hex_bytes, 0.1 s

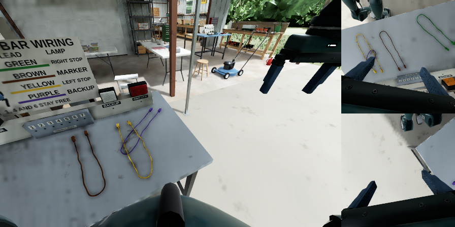R 318 149 285, 0 100 0, -100 0 0, 110. L -381 108 178, 0 100 0, -100 0 0, 110. Base. Head 0 40. Camera 473, 0 64 77, 100 0 0

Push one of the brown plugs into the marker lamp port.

80080080080080080000080080080080080080000083D8437F1800800
